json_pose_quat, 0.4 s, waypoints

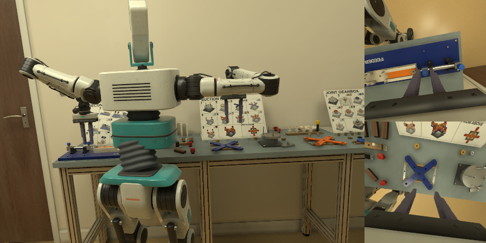R 369 -384 168, 0 0 -100, 23 -97 0, 60. L 230 433 76, 0 0 -100, -20 98 0, 29. Base. Camera -1052 -458 434, 95 24 -18, 24 -97 -5
{"right": {"position": [0.369, -0.384, 0.168], "rotation": [0.000, 0.993, 0.114, 0.000], "gripper": 0.060}, "left": {"position": [0.230, 0.433, 0.076], "rotation": [0.000, -0.102, 0.995, 0.000], "gripper": 0.029}, "base": [0.000, 0.000, 0.000]}

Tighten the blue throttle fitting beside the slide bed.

{"left": {"gripper": 0.021}}
